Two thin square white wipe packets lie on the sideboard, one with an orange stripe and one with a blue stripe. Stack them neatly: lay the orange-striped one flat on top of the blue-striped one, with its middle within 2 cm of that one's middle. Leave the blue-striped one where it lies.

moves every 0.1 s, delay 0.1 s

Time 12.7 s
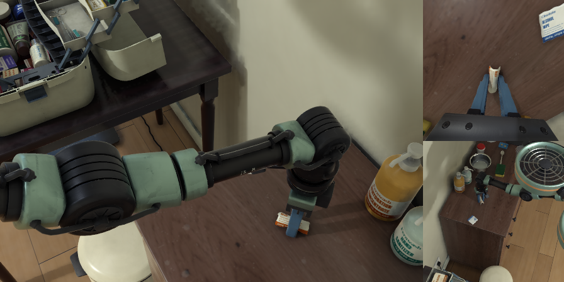C551 R534678342499600500534500594020e466602315

hold
R500501500500500500497
hold
R500501500500500500497
hold
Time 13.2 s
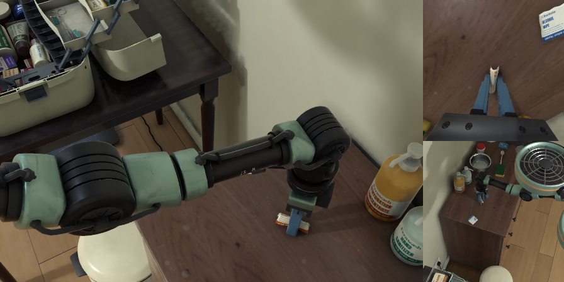C551 R534678342499600500534500594012e466602315

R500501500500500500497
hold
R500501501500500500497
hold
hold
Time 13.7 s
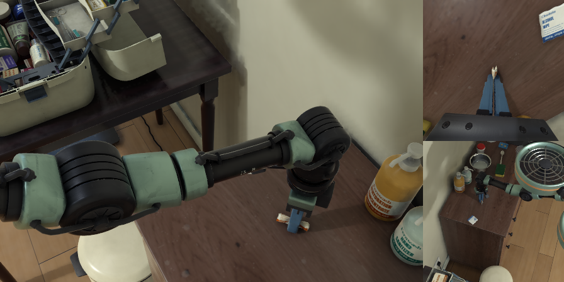C551 R534678342499600500534500594003e466602315

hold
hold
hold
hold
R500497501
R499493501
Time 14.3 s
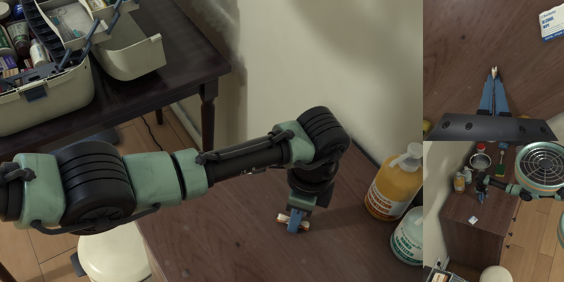C551 R534678342500600500534500594003e466602315

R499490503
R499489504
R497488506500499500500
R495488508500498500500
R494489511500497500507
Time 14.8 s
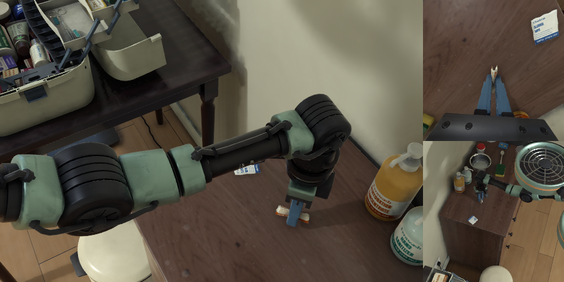C551 R533673344500600500533500594008e464604316

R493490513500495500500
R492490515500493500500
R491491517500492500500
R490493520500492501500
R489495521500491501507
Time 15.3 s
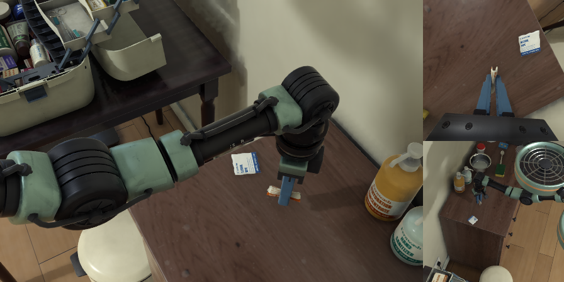C551 R529667352500600500523500597006e462605319

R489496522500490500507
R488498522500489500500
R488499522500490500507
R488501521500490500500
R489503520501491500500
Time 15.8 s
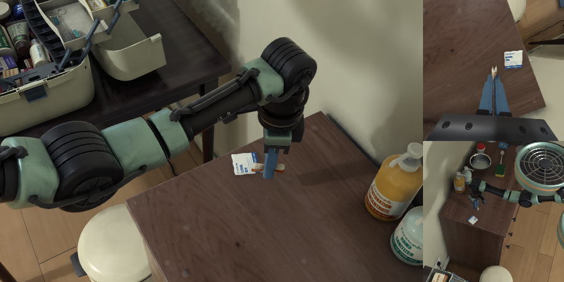C551 R522665363499600499505501600003e460604324

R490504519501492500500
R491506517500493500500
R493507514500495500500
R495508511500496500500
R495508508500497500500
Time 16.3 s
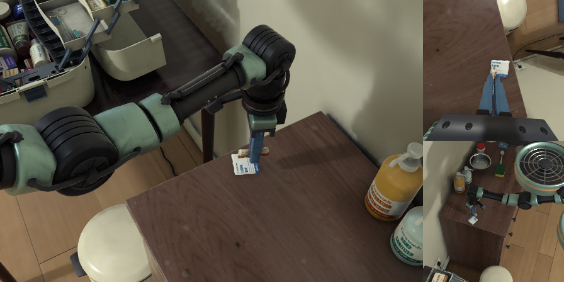C551 R517668373499600500491500600003e458602328

R496507506
R497507504
R498507503
R499507502
R499504501
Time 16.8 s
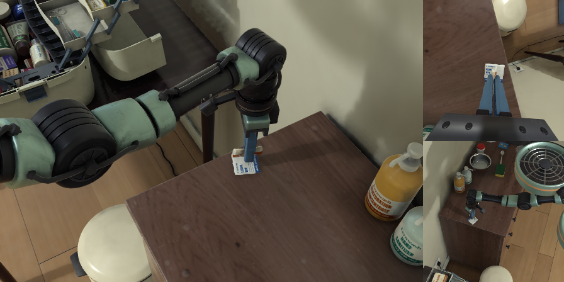C551 R515672376499600500488500599003e457601330

hold
hold
hold
R500501500
R500503500
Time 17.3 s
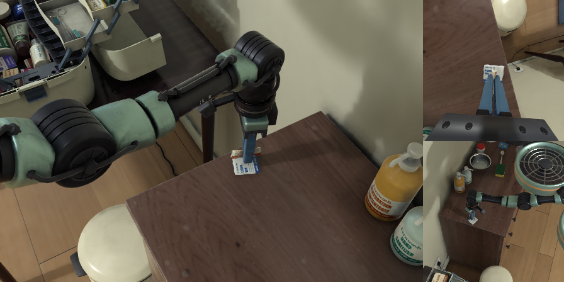C551 R515673376499600500488500599003e457601330

R500504500
R500504500
R500505500
R500505500
R500504500
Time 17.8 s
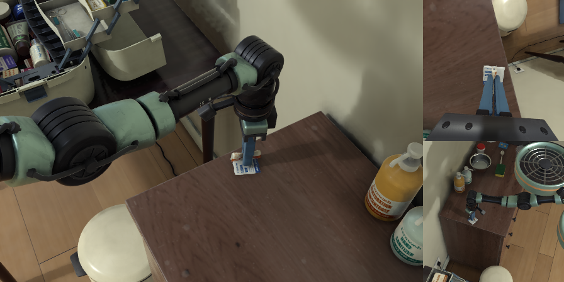C551 R515675376499600500488500599003e457600330

R500503500500500500515
R500502500500500500510
hold
hold
hold
